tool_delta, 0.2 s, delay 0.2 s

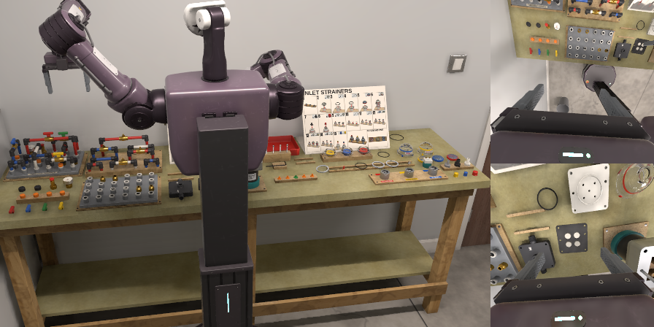R -146 943 1742, 0 100 0, 100 0 9, 110. L -585 567 1533, 0 100 0, 99 0 16, 110. Base. Camera 1064, 0 49 87, 100 0 0

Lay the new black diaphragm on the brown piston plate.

R499501541500501500500 L499500500 B500500500
